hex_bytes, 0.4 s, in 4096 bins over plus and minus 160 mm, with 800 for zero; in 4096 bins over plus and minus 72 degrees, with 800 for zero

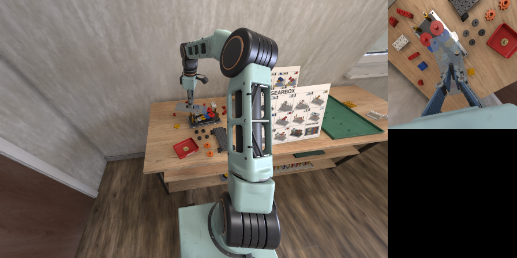R -18 468 621, 0 100 0, -20 0 -98, 11. Base. Head -8 48. Camera 604, 0 74 67, 100 0 0

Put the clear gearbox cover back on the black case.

A2378A7F98067FD65FFFD800800800800800
